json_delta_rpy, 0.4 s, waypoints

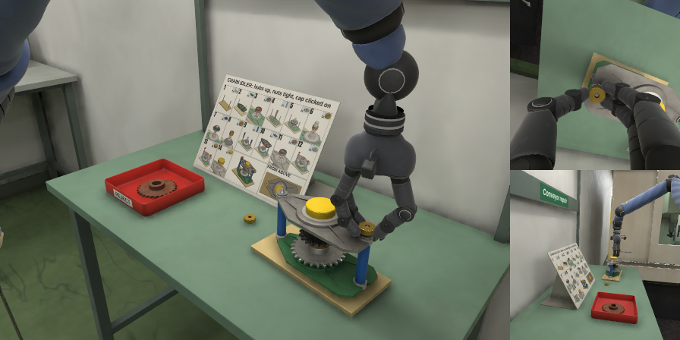R 155 -873 155, 0 1 -100, 44 90 1, 18, tips 0 -20 175, 15 20 178, -15 20 178. Base. Camera -477 -731 562, 90 8 -44, 9 -100 0

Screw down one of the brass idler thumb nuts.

{"arm": {"position": {"x": -2.3, "y": 1.5, "z": 1.5}, "rotation": {"roll": -0.3, "pitch": 0.3, "yaw": -45.7}, "grip": 0.02, "thumb": {"thumb_x": 0.0, "thumb_y": 18.4, "thumb_z": -7.8}, "index": {"index_x": 0.0, "index_y": -15.1, "index_z": -5.3}, "middle": {"middle_x": 0.0, "middle_y": -15.3, "middle_z": -6.3}}}
